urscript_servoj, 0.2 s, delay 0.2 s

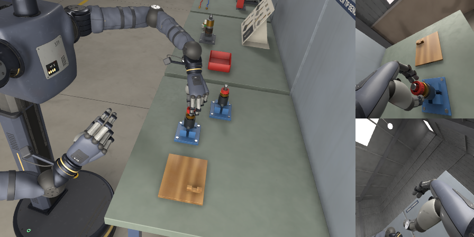R joints 19 74 -49 117 -127 -58 -108, 428 -204 305, 10 95 30, 68 -28 67, 62, tips 15 8 124, 23 85 125, 6 85 125, -10 40 66, -22 39 59. L joints 88 49 -94 92 98 -50 -15, 586 167 136, 0 1 -100, -57 82 1, 39, tips 15 -20 125, 24 -74 126, 6 -74 125, -10 -39 64, -22 -39 59. Torso joints 727. Base. Camera 774 -728 797, -20 76 -62, 94 32 8
servoj([0.3238, 1.2829, -0.8543, 2.0469, -2.2095, -1.0136, -1.8882]) # right
rq_move(89) # right
set_thumb([0.015, 0.008, 0.124]) # right
set_index([0.023, 0.085, 0.125]) # right
set_middle([0.006, 0.085, 0.125]) # right
set_ring([-0.010, 0.040, 0.066]) # right
set_little([-0.022, 0.039, 0.059]) # right
servoj([1.5393, 0.8483, -1.6332, 1.6117, 1.7033, -0.8647, -0.2684]) # left
rq_move(153) # left
set_thumb([0.015, -0.020, 0.125]) # left
set_index([0.024, -0.074, 0.126]) # left
set_middle([0.006, -0.074, 0.125]) # left
set_ring([-0.010, -0.039, 0.064]) # left
set_little([-0.022, -0.039, 0.059]) # left
set_torso([0.727])
set_base([0.000, 0.000, 0.0000])

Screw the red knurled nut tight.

servoj([0.3252, 1.2860, -0.8516, 2.0512, -2.2050, -1.0100, -1.8887]) # right
rq_move(90) # right
set_middle([0.006, 0.086, 0.125]) # right
set_little([-0.021, 0.039, 0.059]) # right
servoj([1.5884, 0.8428, -1.6974, 1.8131, 1.1178, -0.9557, 0.7729]) # left
set_index([0.024, -0.073, 0.126]) # left
set_ring([-0.010, -0.040, 0.066]) # left
set_little([-0.021, -0.039, 0.060]) # left
set_torso([0.725])
set_base([0.000, 0.000, 0.0003])
